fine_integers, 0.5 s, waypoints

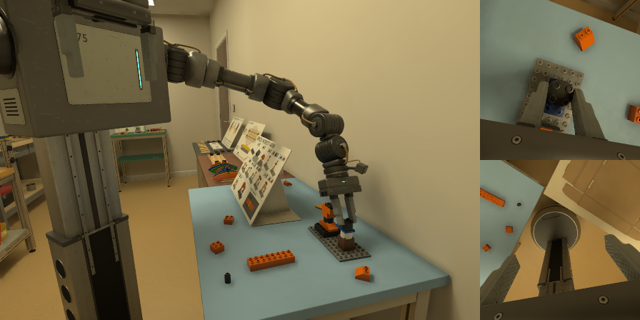R 361 -133 487, 0 0 -100, 0 -100 0, 110. L 621 343 94, 31 -31 -90, -64 -77 4, 31. Camera 739 -378 439, -53 81 -23, 84 54 -3
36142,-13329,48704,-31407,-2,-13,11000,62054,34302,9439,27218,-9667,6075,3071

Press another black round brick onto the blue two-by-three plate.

36331,-13253,48653,-31412,36,13,11000,62016,34297,9101,27243,-9676,5938,1992
